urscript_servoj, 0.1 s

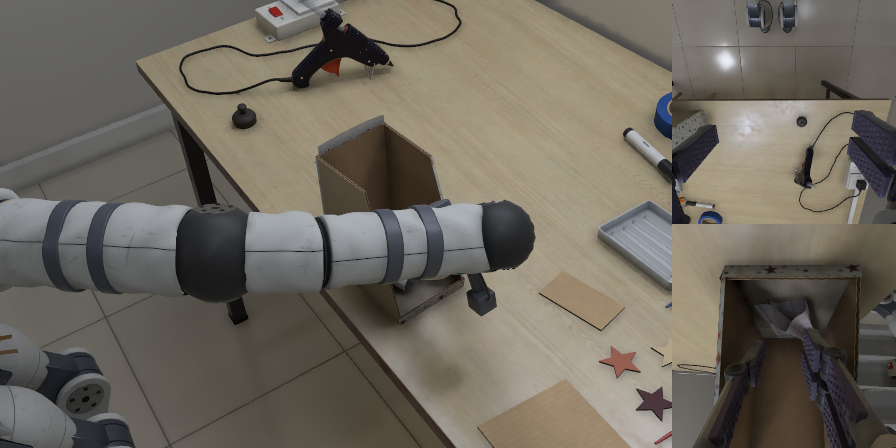R joints 120 48 57 38 -18 -90 -113, 512 -344 62, 2 73 -68, -100 -2 -5, 38. L joints 169 15 80 72 -39 -111 63, 339 59 380, 0 0 -100, 0 100 0, 120. Torso joints 372. Camera 131 -944 760, 32 67 -67, 86 -51 -10
servoj([2.0967, 0.8379, 0.9862, 0.6551, -0.3214, -1.5788, -1.9639]) # right
rq_move(174) # right
servoj([2.9575, 0.2558, 1.4015, 1.2592, -0.6775, -1.9309, 1.0919]) # left
rq_move(0) # left
set_torso([0.372])

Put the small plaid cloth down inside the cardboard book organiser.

servoj([2.2117, 0.8618, 0.9455, 0.6605, -0.3904, -1.5954, -1.9248]) # right
